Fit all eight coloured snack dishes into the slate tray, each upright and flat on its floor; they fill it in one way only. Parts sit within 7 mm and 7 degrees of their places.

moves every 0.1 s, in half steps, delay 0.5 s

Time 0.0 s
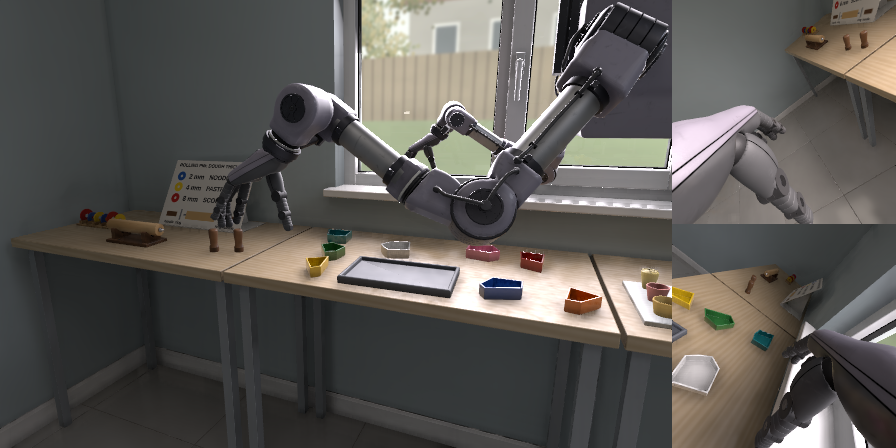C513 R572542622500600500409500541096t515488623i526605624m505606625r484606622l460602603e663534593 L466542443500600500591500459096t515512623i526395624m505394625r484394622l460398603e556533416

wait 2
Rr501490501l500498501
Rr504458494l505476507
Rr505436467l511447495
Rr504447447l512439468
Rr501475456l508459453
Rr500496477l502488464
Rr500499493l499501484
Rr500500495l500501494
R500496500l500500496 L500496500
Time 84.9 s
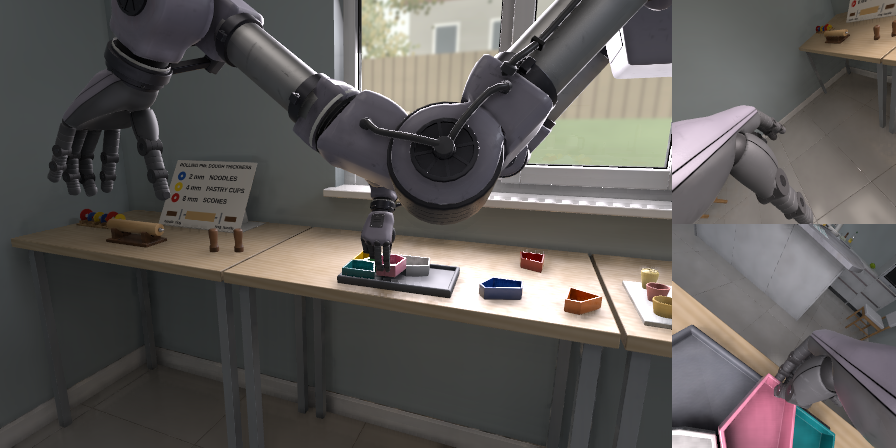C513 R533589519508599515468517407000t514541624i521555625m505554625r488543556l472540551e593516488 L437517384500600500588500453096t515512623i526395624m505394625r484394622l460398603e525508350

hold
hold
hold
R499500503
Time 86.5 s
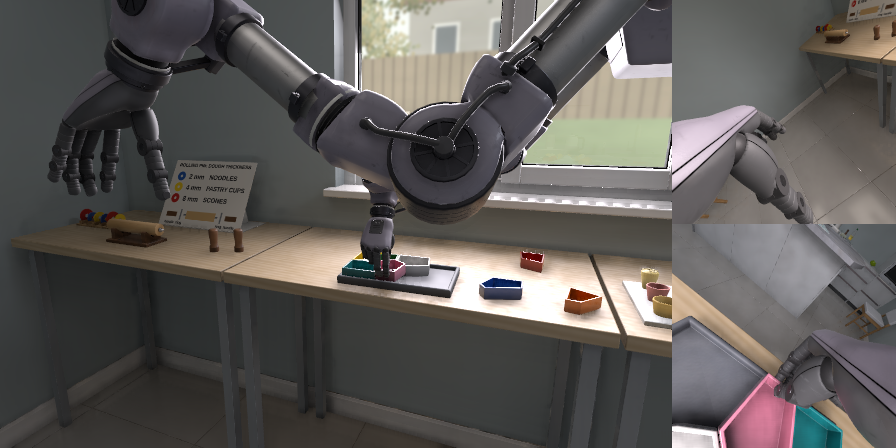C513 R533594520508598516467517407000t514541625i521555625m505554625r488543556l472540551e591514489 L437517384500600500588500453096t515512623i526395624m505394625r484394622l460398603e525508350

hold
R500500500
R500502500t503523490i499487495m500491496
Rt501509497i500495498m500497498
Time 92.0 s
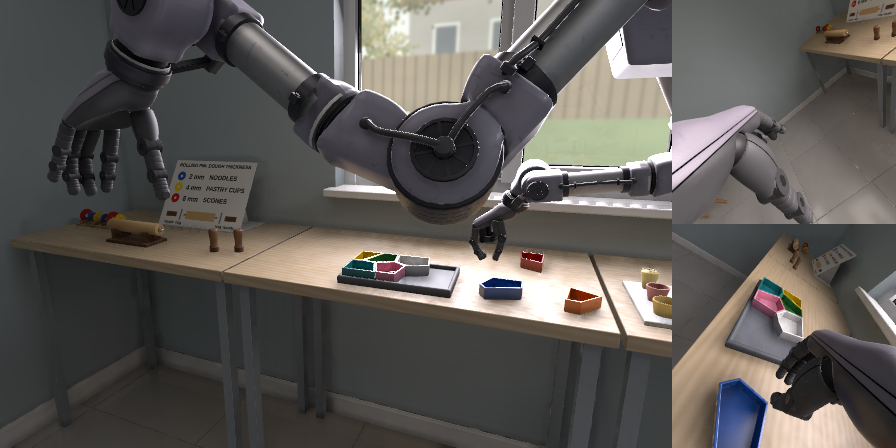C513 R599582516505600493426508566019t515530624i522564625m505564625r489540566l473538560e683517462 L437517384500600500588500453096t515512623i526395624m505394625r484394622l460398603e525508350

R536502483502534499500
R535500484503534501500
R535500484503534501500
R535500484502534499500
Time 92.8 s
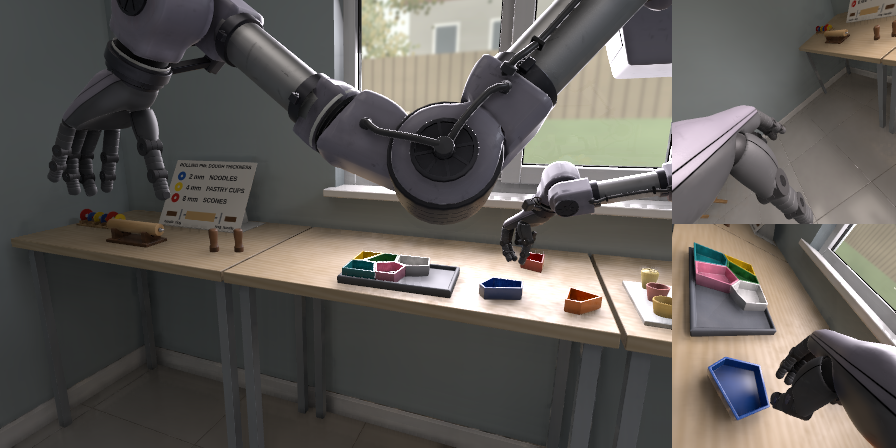C513 R614582509501600494468506594019t515530624i522564625m505564625r489540566l473538560e688512444 L437517384500600500588500453096t515512623i526395624m505394625r484394622l460398603e525508350

R533502481502534499500
R535502481502536499500
R534504482502536499500
R532504483501534497500
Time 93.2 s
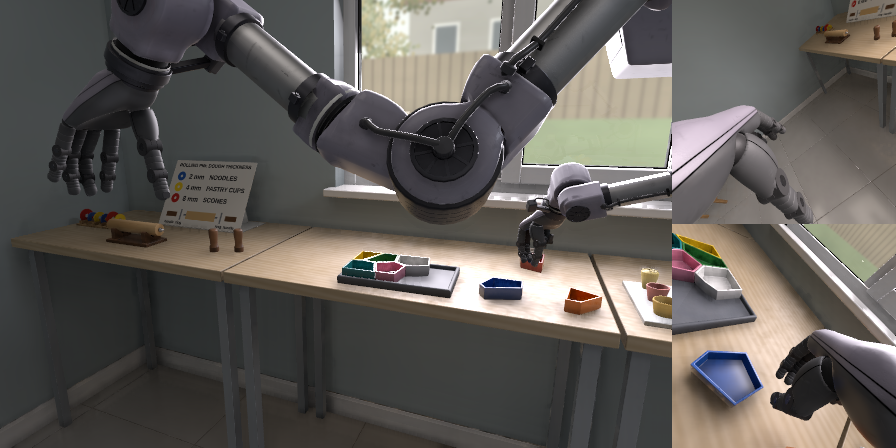C513 R622582506499600495493505600019t515530624i522564625m505564625r489540566l473538560e688509437 L437517384500600500588500453096t515512623i526395624m505394625r484394622l460398603e525508350

R533506481501534497500
R533508481502534499500
R531510482502534499500
R531510482501534497500
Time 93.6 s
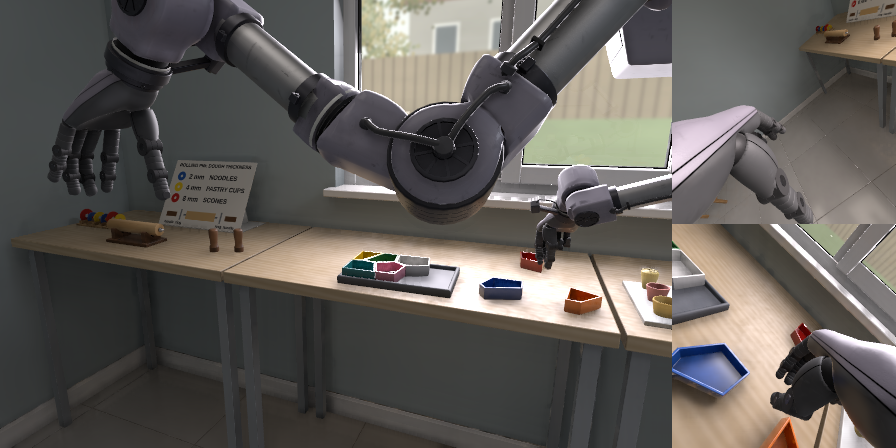C513 R629582502498600497518504598019t515530624i522564625m505564625r489540566l473538560e687507431 L437517384500600500588500453096t515512623i526395624m505394625r484394622l460398603e525508350

R532514479501534497500
R531522477501534497500
R529524478499532498500
R525522478500530500500
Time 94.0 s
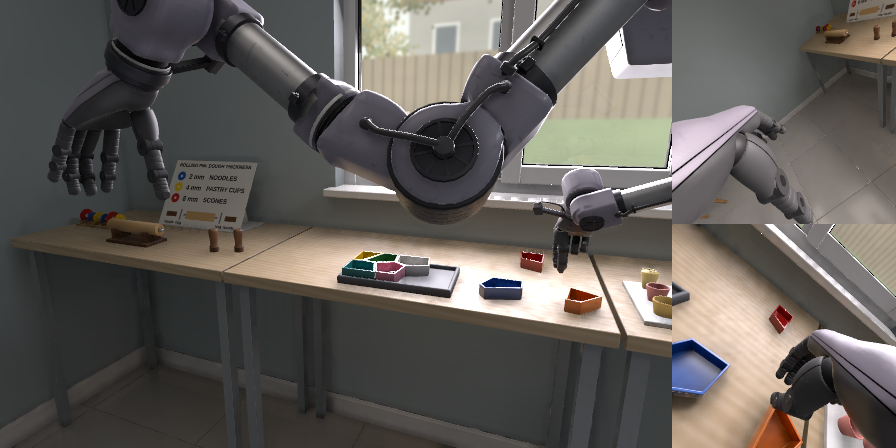C513 R636583498498600498543502590019t515530624i522564625m505564625r489540566l473538560e685506427 L437517384500600500588500453096t515512623i526395624m505394625r484394622l460398603e525508350

R520518483502524499500
R513512486501516497500
R506506495499508498500
hold
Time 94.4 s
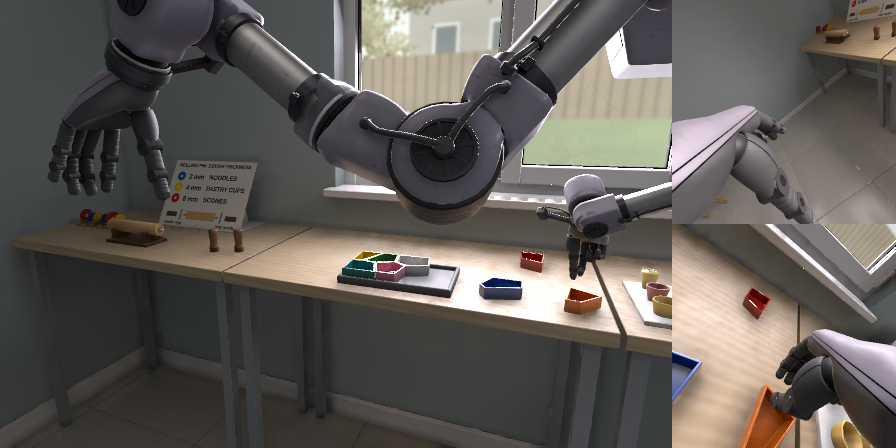C513 R643587494499600499564501577019t515530624i522564625m505564625r489540566l473538560e684506425 L437517384500600500588500453096t515512623i526395624m505394625r484394622l460398603e525508350

R502500499500502500500
hold
hold
R500504500
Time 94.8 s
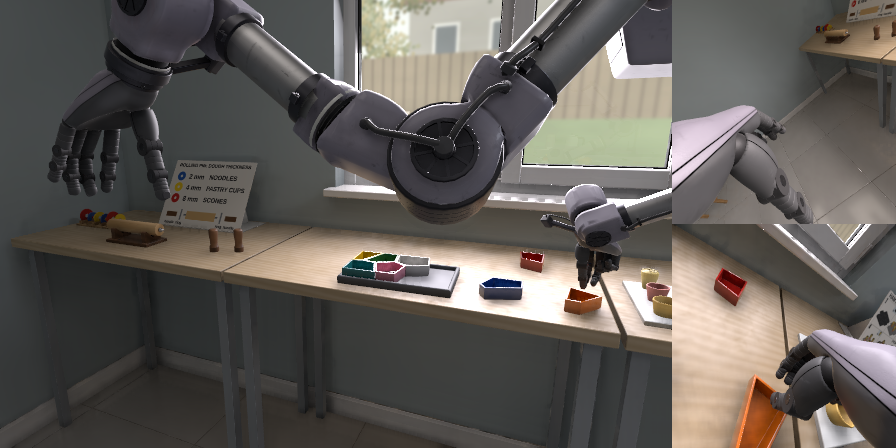C513 R647590490500600500576500565019t515530624i522564625m505564625r489540566l473538560e683507424 L437517384500600500588500453096t515512623i526395624m505394625r484394622l460398603e525508350

R500508500
R499516498
R498520496
R499520498
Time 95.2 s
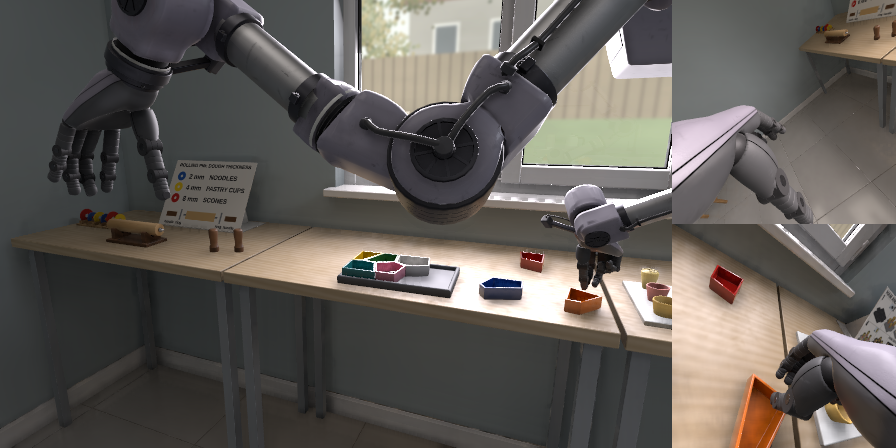C513 R647591490500600500578500563019t515530624i522564625m505564625r489540566l473538560e683507424 L437517384500600500588500453096t515512623i526395624m505394625r484394622l460398603e525508350

R500520500
R500514500
R499508498
R499504498
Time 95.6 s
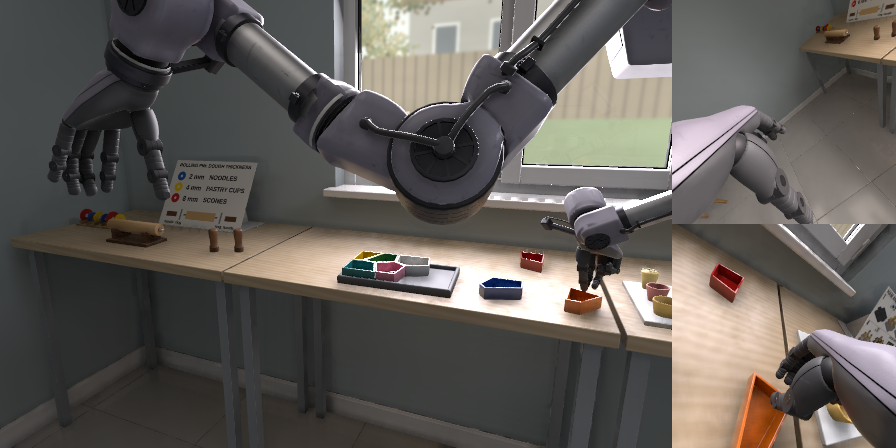C513 R647593489500600500578500563019t515530624i522564625m505564625r489540566l473538560e682508425 L437517384500600500588500453096t515512623i526395624m505394625r484394622l460398603e525508350

hold
hold
Rt500501500i500499500m500499500
Rt500505500i500496500m500496500
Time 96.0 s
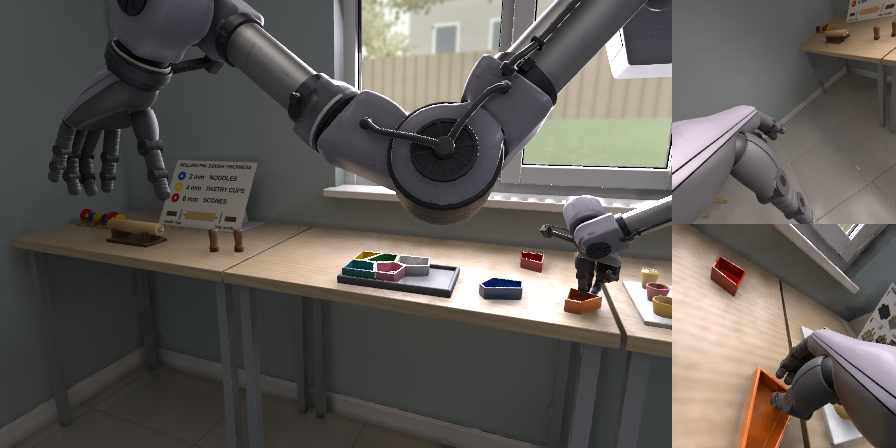C513 R647596489500600500578500563019t515530624i522564625m505564625r489540566l473538560e681509426 L437517384500600500588500453096t515512623i526395624m505394625r484394622l460398603e525508350

hold
Ri500495500m500496500
Rt500504500i500495500m500495500
Rt500504500i500495500
Rt500504500i500495500m500495500
Rt500504500i500501500m500495500
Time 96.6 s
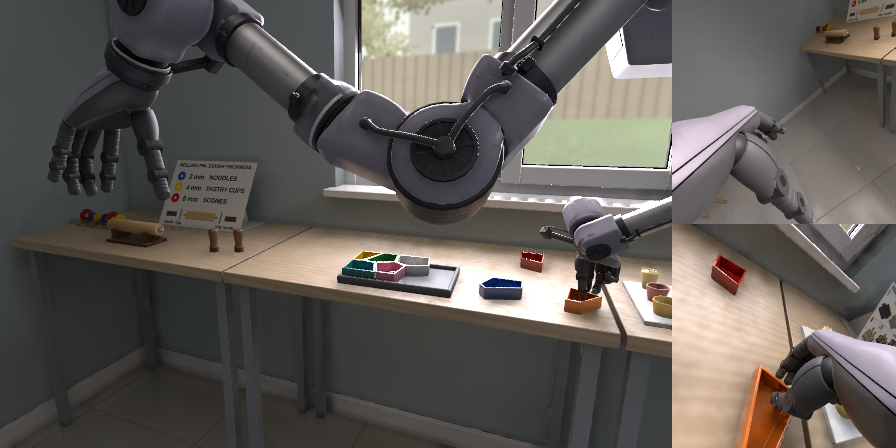C513 R647597489500600500578500563014t515532624i522562625m505562625r489540566l473538560e681509426 L437517384500600500588500453096t515512623i526395624m505394625r484394622l460398603e525508350

Rt500504500i500501500m500495500
Rt500504499i500496499m500498499
Rt502514494i499490497m500494496r500500498l500500498
Rt503524489i499485495m500489493r500500497
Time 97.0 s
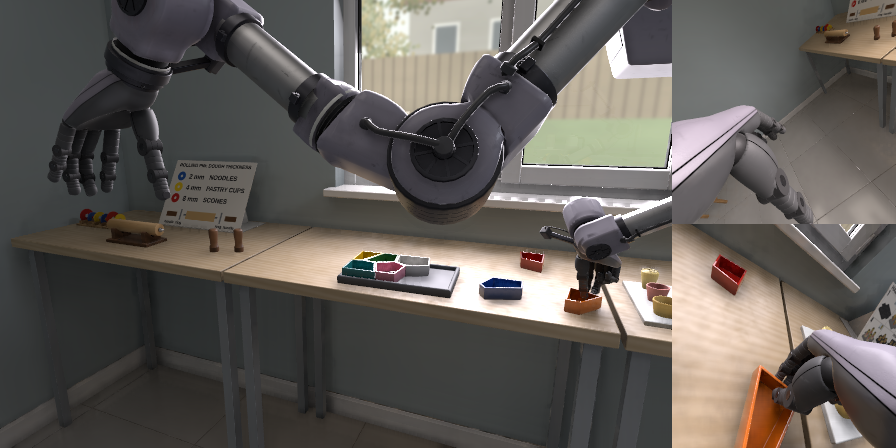C513 R647597489500600500578500563006t515536624i521557626m505557625r489540566l473538560e681509426 L437517384500600500588500453096t515512623i526395624m505394625r484394622l460398603e525508350

Rt504527487i499486494m500487493l500500497
Ri499486494r500500497
Ri499486494r500500497l500500498
Rl500500498
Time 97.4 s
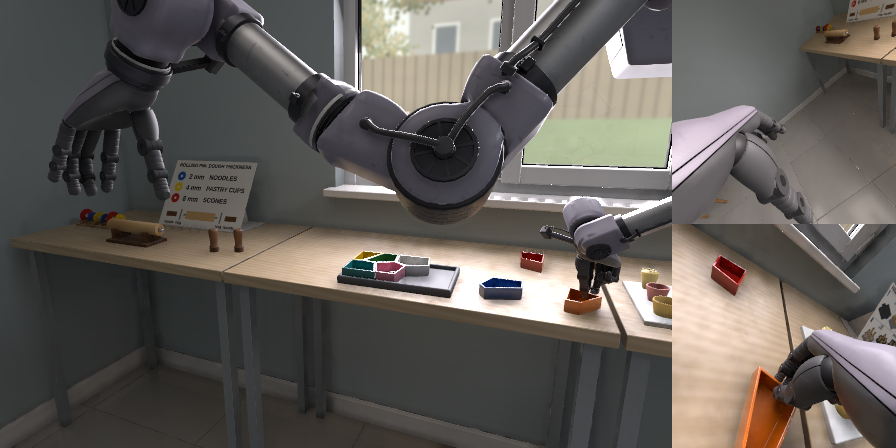C513 R647597489500600500578500563001t515539625i521557626m505554626r489540566l473538560e681509426 L437517384500600500588500453096t515512623i526395624m505394625r484394622l460398603e525508350

Rr500500497l500500498
hold
R502494499r500501497l500501498
R502488499
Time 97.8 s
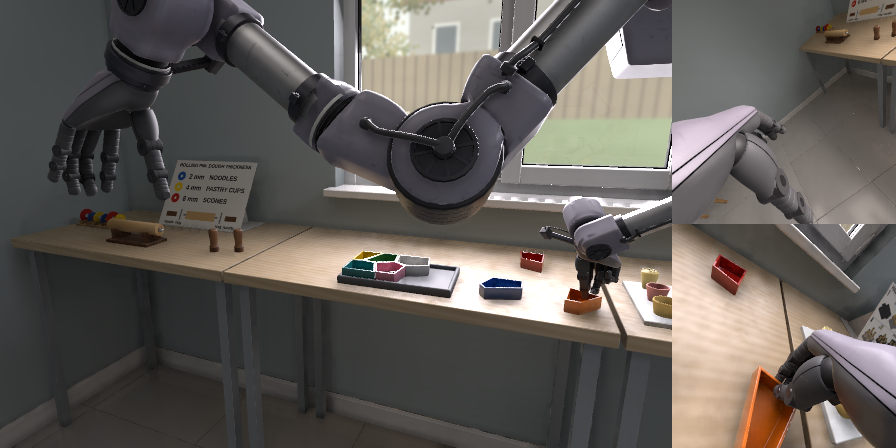C513 R647597489500600500578500563000t515540624i521554625m505553625r489540562l473538557e681509426 L437517384500600500588500453096t515512623i526395624m505394625r484394622l460398603e525508350

R502478499
R499470503r500501498l500501498
R497462504500496500500
R492460506500490500500
R487466514500482500500
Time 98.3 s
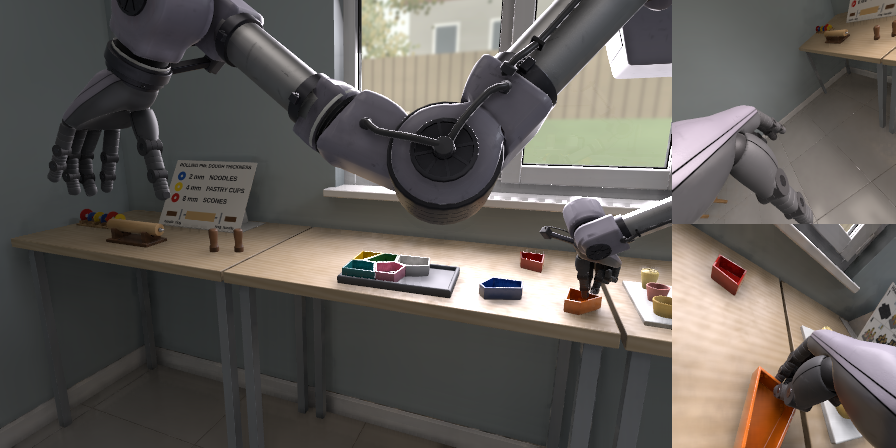C513 R647597489500600500578500563000t515540624i521554625m505553625r488541559l473538554e681509426 L437517384500600500588500453096t515512623i526395624m505394625r484394622l460398603e525508350

R480472522498474501500
R477480525498468501500
R477486525501466502500
R476490524501464502500
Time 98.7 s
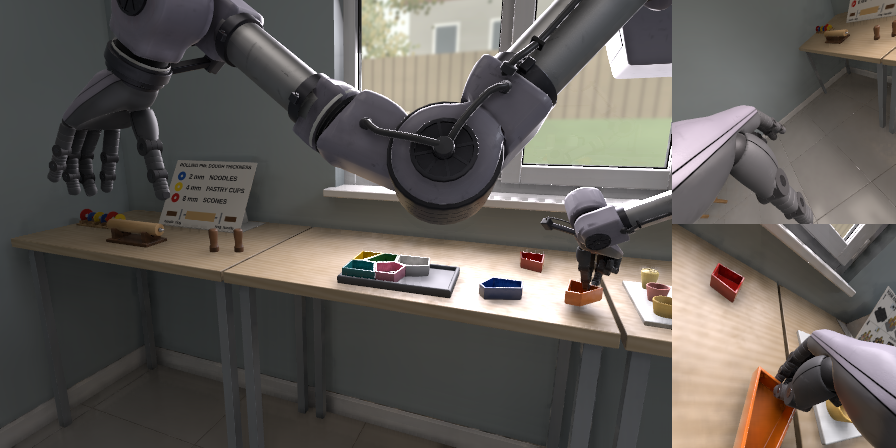C513 R647590489500600500576500565000t515540624i521554625m505553625r488542556l472539552e683506423 L437517384500600500588500453096t515512623i526395624m505394625r484394622l460398603e525508350

R475492522500464500500
R475494522498466501500
R473496521499466503500
R474496520499466503500
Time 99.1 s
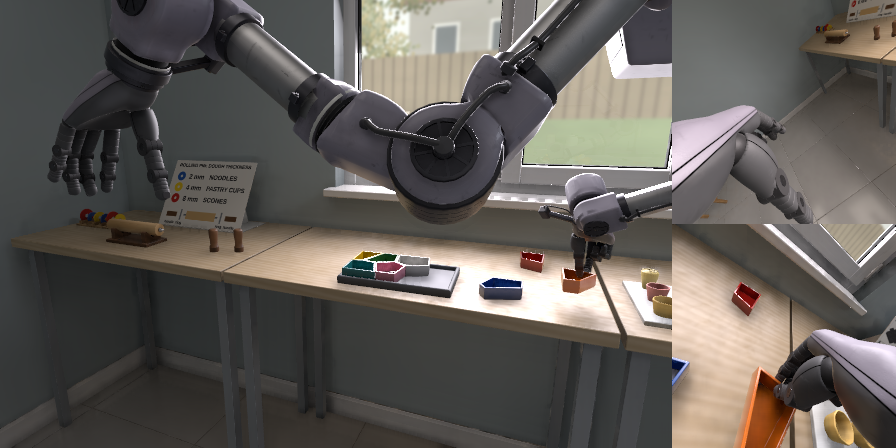C513 R644585493500600499565501576000t515540624i521554625m505553625r488542556l472539551e684506424 L437517384500600500588500453096t515512623i526395624m505394625r484394622l460398603e525508350

R473496518498466501500
R473498518500466500500
R473498517501466502500
R473498514499466503500
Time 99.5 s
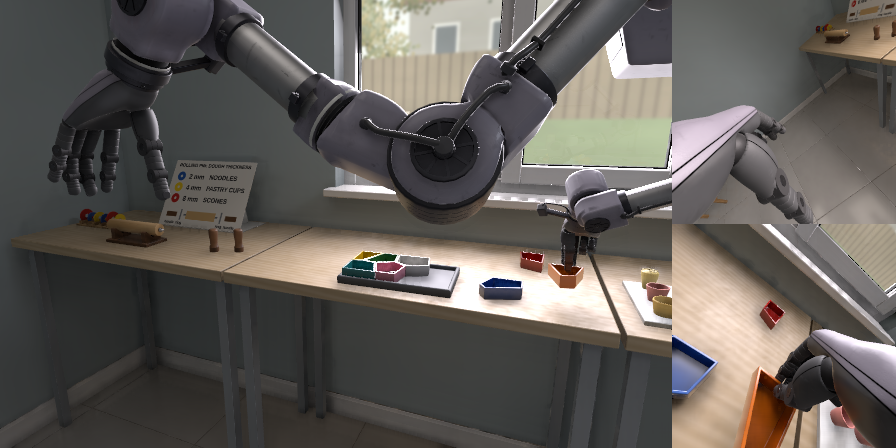C513 R638583498500600499543501590000t515540624i521554625m505553625r488542556l472539551e687505427 L437517384500600500588500453096t515512623i526395624m505394625r484394622l460398603e525508350

R474498516498466501500
R473500517500464500500
R473500517498466501500
R473500517498466501500
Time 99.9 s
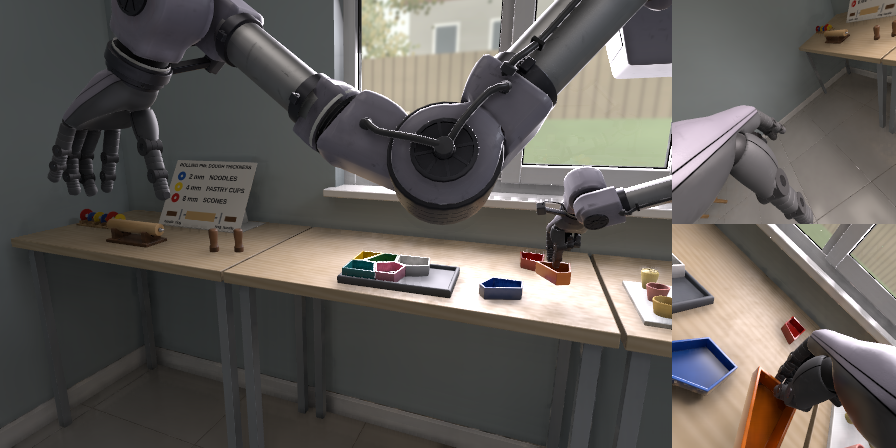C513 R633583502500600498519502598000t515540624i521554625m505553625r488542556l472539551e689506432 L437517384500600500588500453096t515512623i526395624m505394625r484394622l460398603e525508350

R472498519498466501500
R472500515500466500500
R472498515500466500500
R473500514498466501500
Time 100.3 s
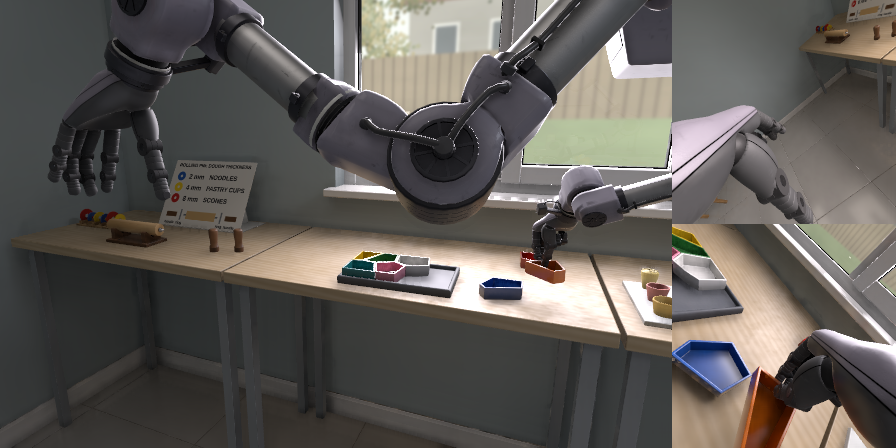C513 R627583505500600498493502600000t515540624i521554625m505553625r488542556l472539551e691506437 L437517384500600500588500453096t515512623i526395624m505394625r484394622l460398603e525508350

R473500514498466501500
R472498512498466501500
R469498509498466501500
R468498512500466500500
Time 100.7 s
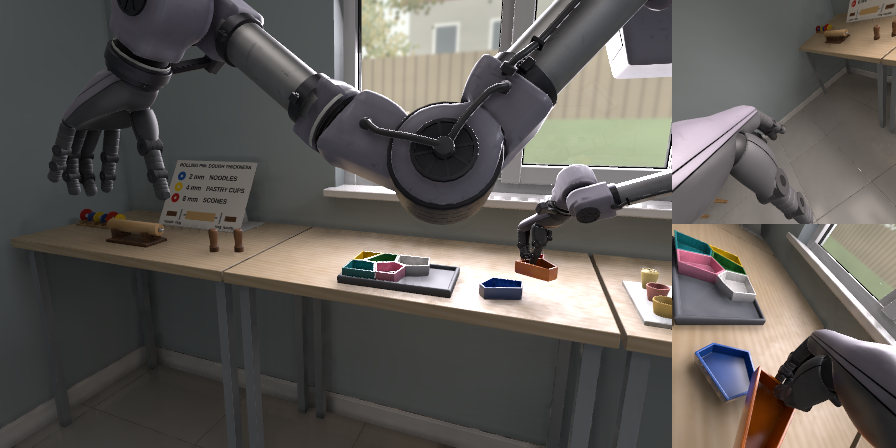C513 R620583509501600497466503594000t515540624i521554625m505553625r488542556l472539551e693507446 L437517384500600500588500453096t515512623i526395624m505394625r484394622l460398603e525508350

R469498509500466500500
R469498509500466500500
R471498509497466499500
R471500509497466499500
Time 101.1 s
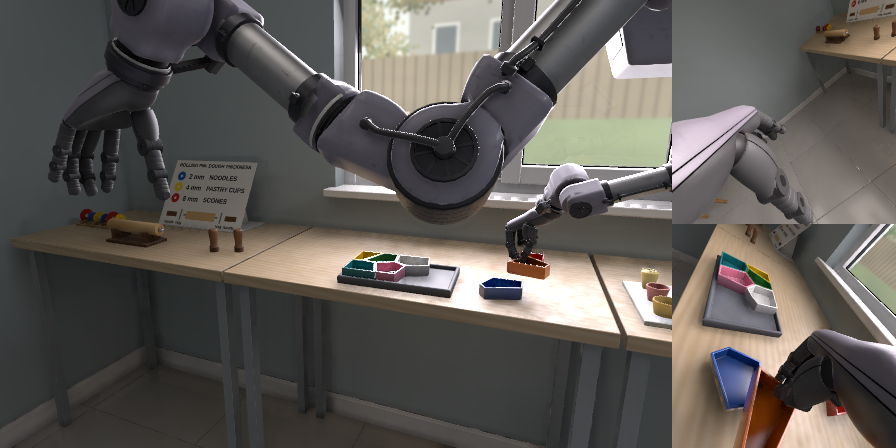C513 R615583511501600497445504584000t515540624i521554625m505553625r488542556l472539551e694508453 L437517384500600500588500453096t515512623i526395624m505394625r484394622l460398603e525508350

R467500510500464500500
R466500509500466500500
R465498507499466498500
R467498506497466499500
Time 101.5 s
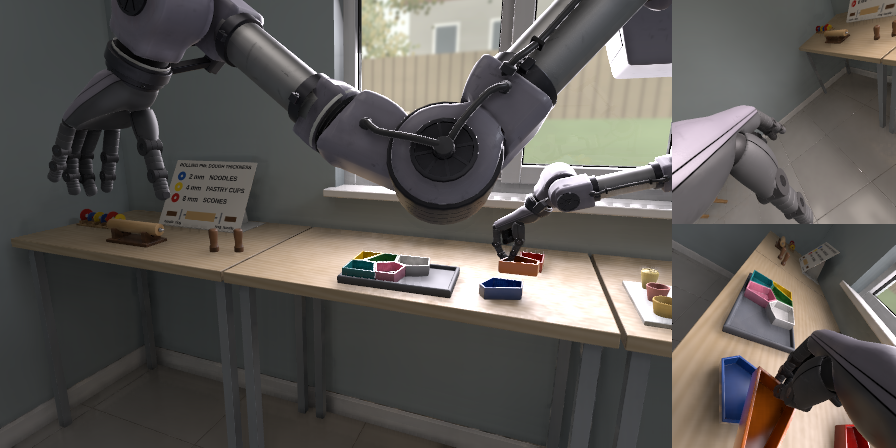C513 R608583513502600497426504568000t515540624i521554625m505553625r488542556l472539551e693509460 L437517384500600500588500453096t515512623i526395624m505394625r484394622l460398603e525508350

R469500505497466499500
R467500506500466500500
R466498504500464500500
R465498502499466498500
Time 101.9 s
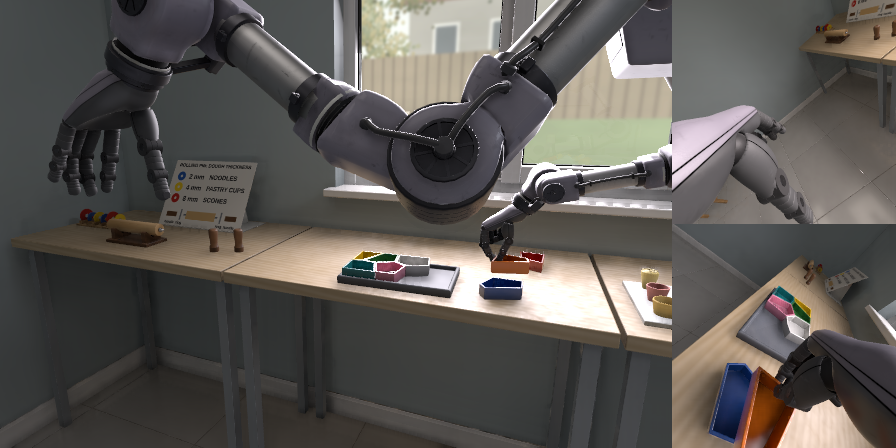C513 R602583515504600498412504547000t515540624i521554625m505553625r488542556l472539551e690511468 L437517384500600500588500453096t515512623i526395624m505394625r484394622l460398603e525508350

R465498502499466498500
R464498501498466501500
R465498502500466500500
R465500502499466498500
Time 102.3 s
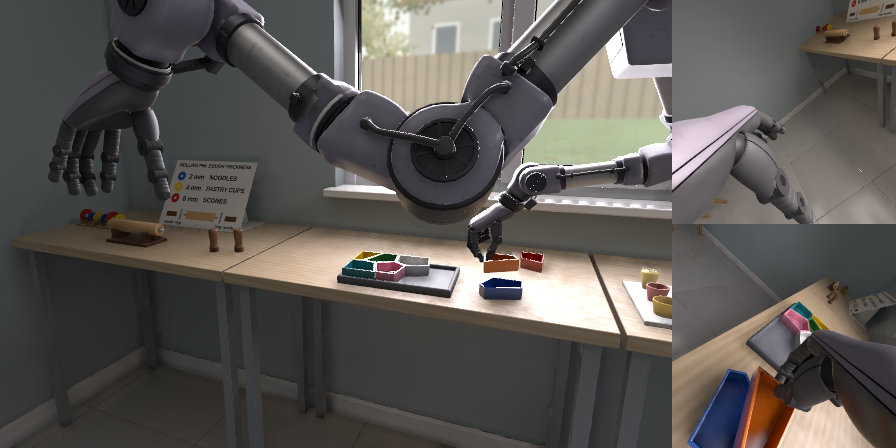C513 R594583516505600498402505520000t515540624i521554625m505553625r488542556l472539551e684515478 L437517384500600500588500453096t515512623i526395624m505394625r484394622l460398603e525508350

R464500501499466498500
R466498500499466498500
R466498500500466500500
R463500499500466500500
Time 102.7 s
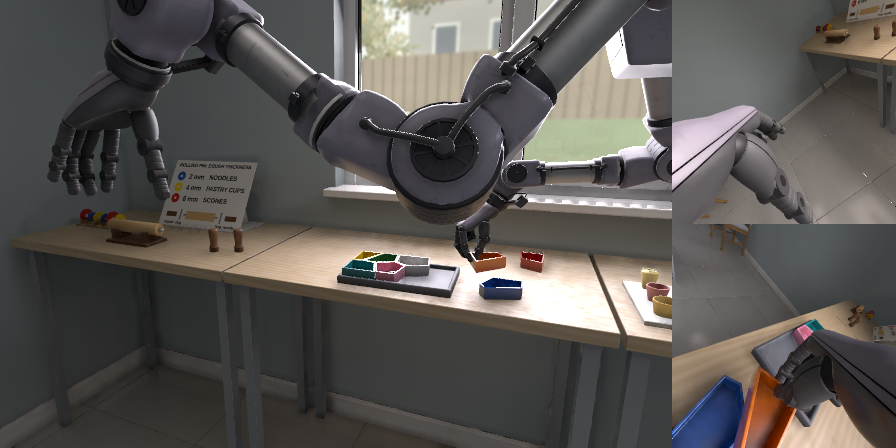C513 R587583517506600499400506497000t515540624i521554625m505553625r488542556l472539551e678517482 L437517384500600500588500453096t515512623i526395624m505394625r484394622l460398603e525508350

R463500499499466498500
R463498499499466498500i499485494r500501500l500501499
R465498498500466500500
R467500497500466500500
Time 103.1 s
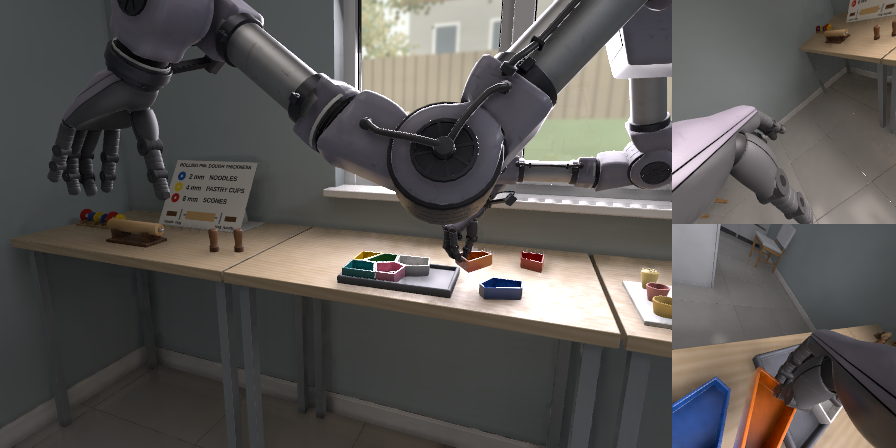C513 R580583517507600501404507472000t515540624i521554625m505553625r488542556l472539551e668521485 L437517384500600500588500453096t515512623i526395624m505394625r484394622l460398603e525508350

R467502497501466497500
R466502495501466497500
R463502494502466499500
R462502493500466500500
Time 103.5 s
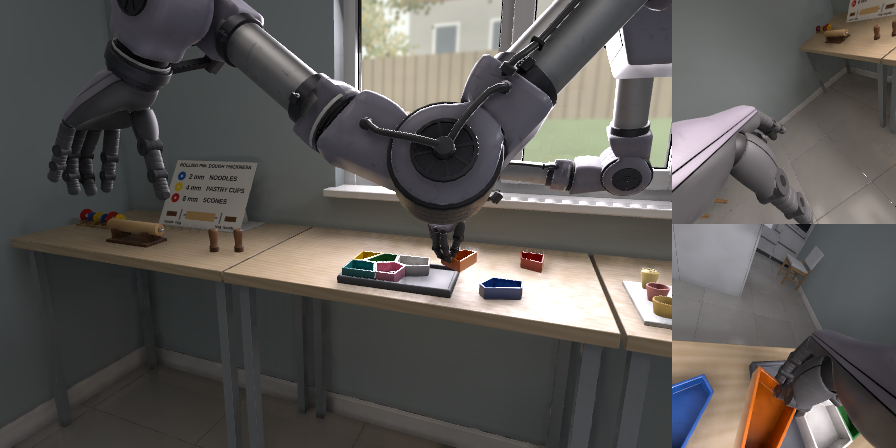C513 R573583517507600502414507449000t515540624i521554625m505553625r488542556l472540551e656525487 L437517384500600500588500453096t515512623i526395624m505394625r484394622l460398603e525508350

R462502493500466500500
R461504491502466499500
R463506490502466499500
R466504491501470497500
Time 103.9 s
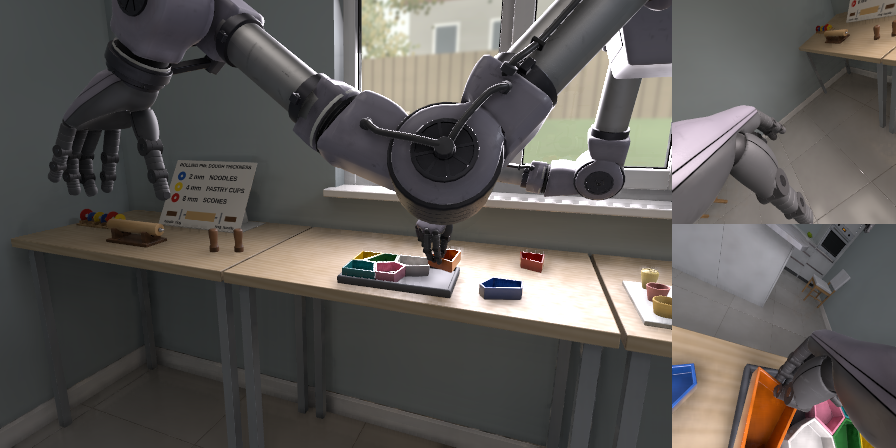C513 R565583516506600504430508429000t515540624i521554626m505553625r488543556l472540551e642527487 L437517384500600500588500453096t515512623i526395624m505394625r484394622l460398603e525508350

R471504492501474497500
R479502495500482500500
R487502496500488500500
R493500499
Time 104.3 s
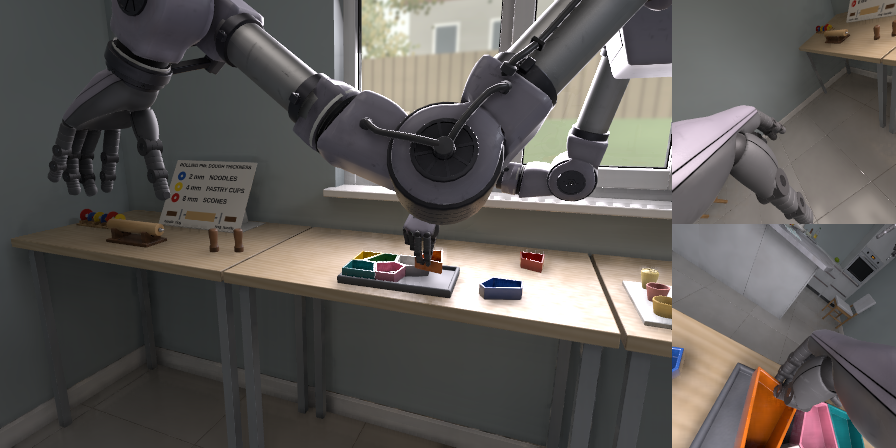C513 R557584514505600506450508414000t515540624i521554626m505553625r488543556l472540551e627528486 L437517384500600500588500453096t515512623i526395624m505394625r484394622l460398603e525508350

hold
hold
hold
R497500504497500499500
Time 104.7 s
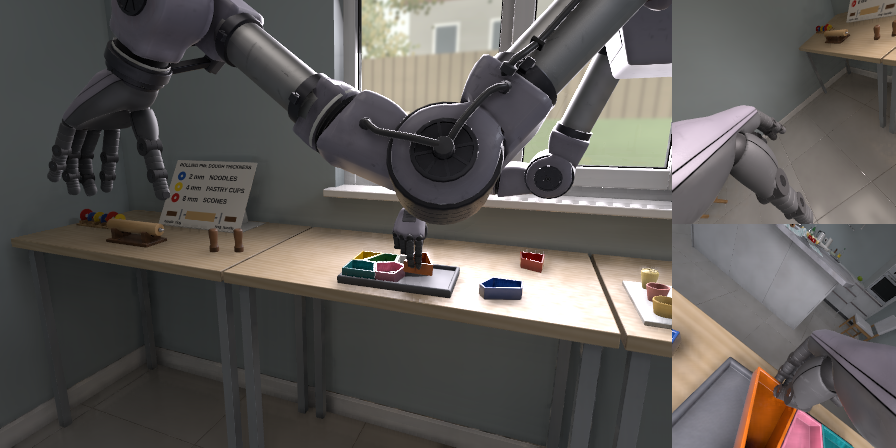C513 R551585513504600507467508406000t515540624i521554626m505553625r488543556l472540551e616526484 L437517384500600500588500453096t515512623i526395624m505394625r484394622l460398603e525508350

R493498508490502498500
R491498509487502498500
R496502505
R499506498
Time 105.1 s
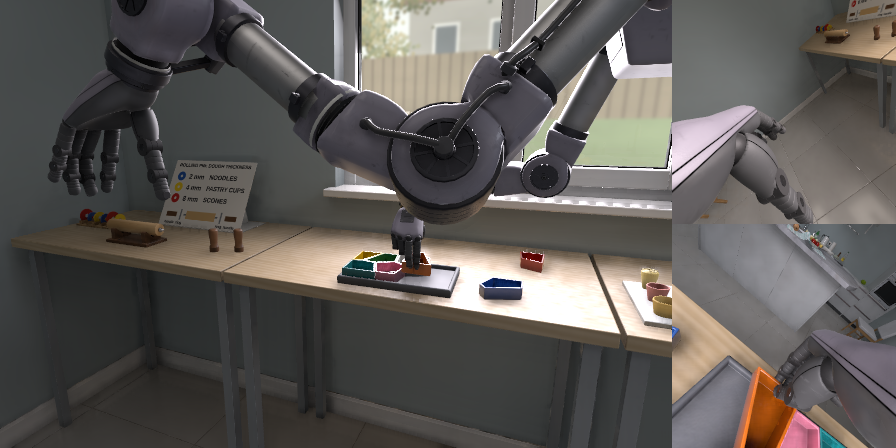C513 R550586512504600507469508405000t515540624i521554626m505553625r488543556l472540551e614526484 L437517384500600500588500453096t515512623i526395624m505394625r484394622l460398603e525508350

R501508497
R498508501
R499508503
R501508502
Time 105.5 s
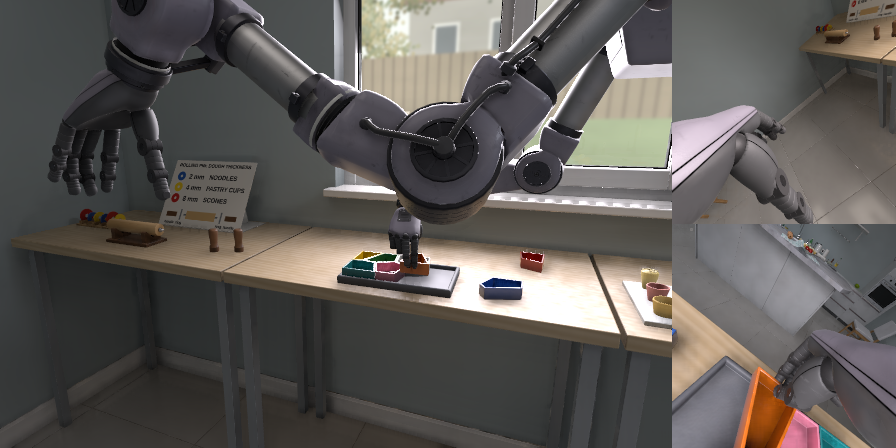C513 R549586514506600501469503405000t515540624i521554626m505553625r488543556l472540551e612524487 L437517384500600500588500453096t515512623i526395624m505394625r484394622l460398603e525508350

R502508499
R500508500
R500510500
R500510500
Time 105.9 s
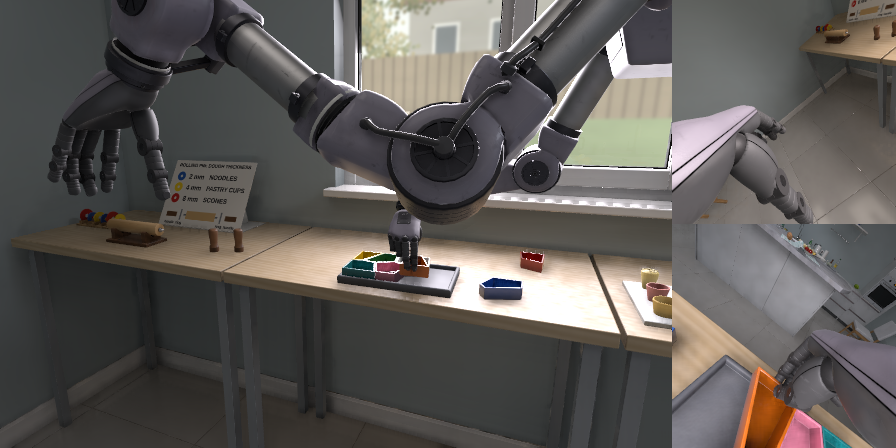C513 R549587513506600501469502405000t515540624i521554626m505553625r488543556l472540551e611524488 L437517384500600500588500453096t515512623i526395624m505394625r484394622l460398603e525508350

R500510500t503525488i499484492m500489494
R498510501
R500510500
R499508498
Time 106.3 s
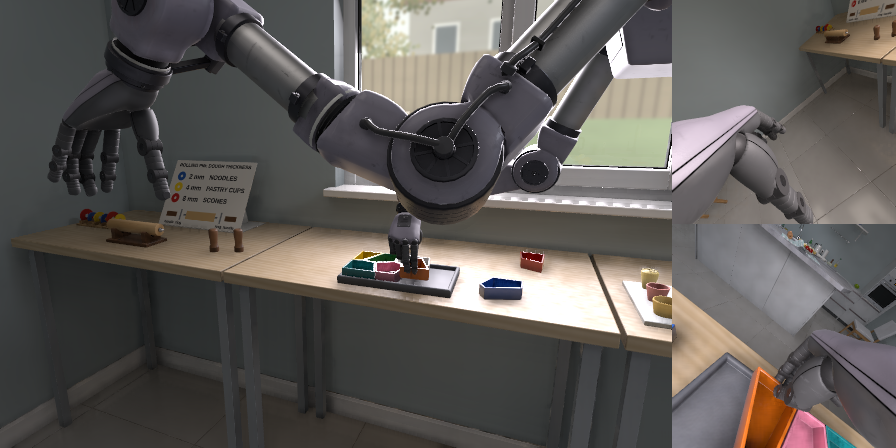C513 R549589513506600501469502405000t515540624i521554626m505553625r488543556l472540551e610524488 L437517384500600500588500453096t515512623i526395624m505394625r484394622l460398603e525508350

R497508499
R498506501t504526488i499486493
R498504501
R500502500
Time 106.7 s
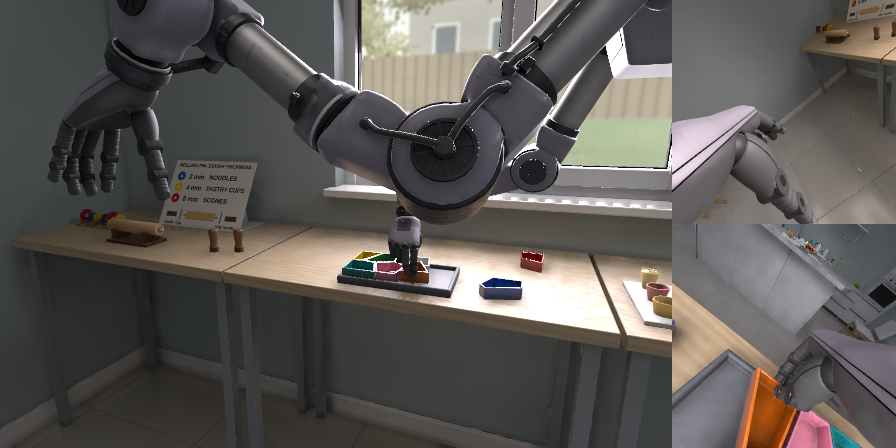C513 R549592513506600501469502405000t514540624i521553625m505553625r488543556l472540551e610523488 L437517384500600500588500453096t515512623i526395624m505394625r484394622l460398603e525508350

R500500500
hold
hold
hold
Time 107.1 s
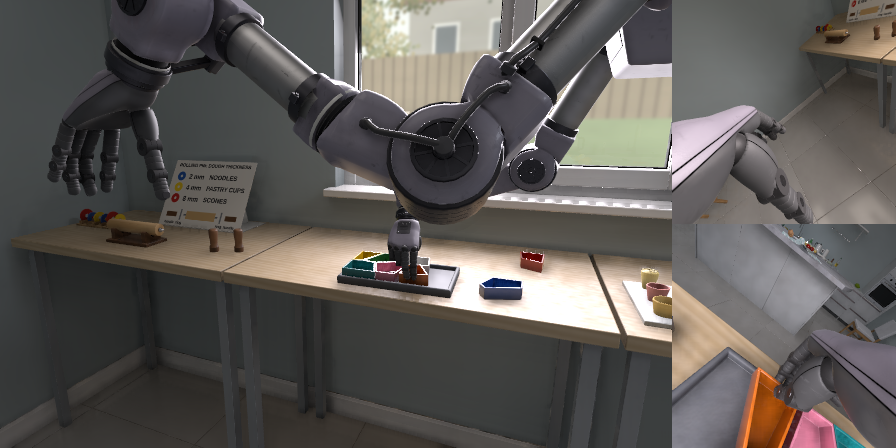C513 R549593513506600501469502405000t515540624i521553625m505553625r488543556l472540551e609523488 L437517384500600500588500453096t515512623i526395624m505394625r484394622l460398603e525508350

R498500501
R496500502498500501500
R494500501498502501500
R495502503
R494502501501502502500
R494500501
R494500501499502503500
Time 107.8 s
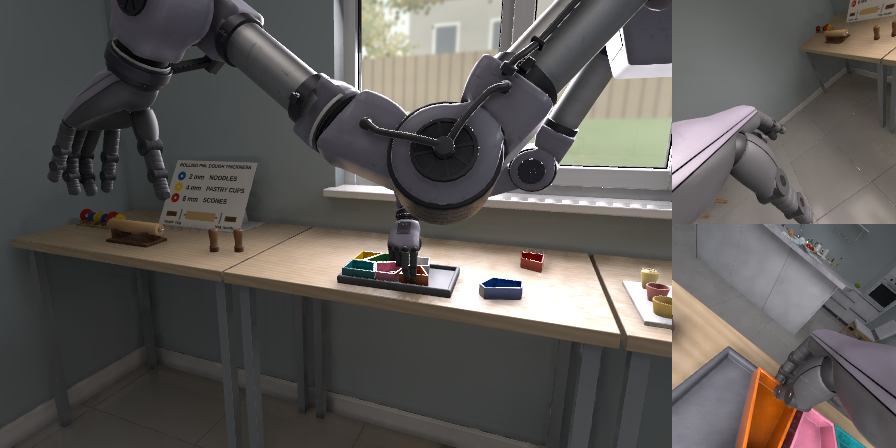C513 R549594513506600501469503405000t515540624i521553625m505553625r488543556l472540551e609523488 L437517384500600500588500453096t515512623i526395624m505394625r484394622l460398603e525508350

hold
R496500502
hold
hold
